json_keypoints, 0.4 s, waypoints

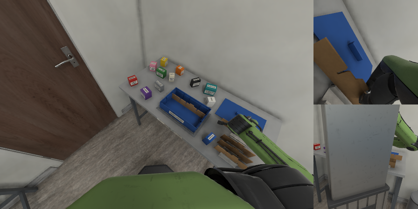R 312 -501 64, -32 -39 -86, 68 -73 8, 0, tips 15 41 124, 17 54 126, 6 44 68, -10 40 60. Base. Head -3 56. Camera 121 -5 662, 56 -3 -83, -6 -100 0
{"arm": {"points": [350.5, -454.3, 167.3, 305.3, -494.0, 63.0, 318.9, -508.7, 64.7], "thumb": [15.1, 40.6, 124.3], "index": [16.6, 53.6, 125.6], "middle": [6.5, 43.5, 67.9], "ring": [-10.0, 40.3, 60.2]}, "base": [0.0, 0.0, 0.000], "head": [-0.059, 0.974]}

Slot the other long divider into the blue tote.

{"arm": {"points": [350.0, -454.1, 215.6, 304.6, -493.6, 111.3, 318.5, -508.7, 113.0], "thumb": [16.0, 52.0, 120.3], "index": [18.3, 42.4, 121.5], "middle": [6.5, 43.5, 63.6], "ring": [-10.0, 41.3, 57.1]}, "base": [-0.2, 0.0, 0.001]}
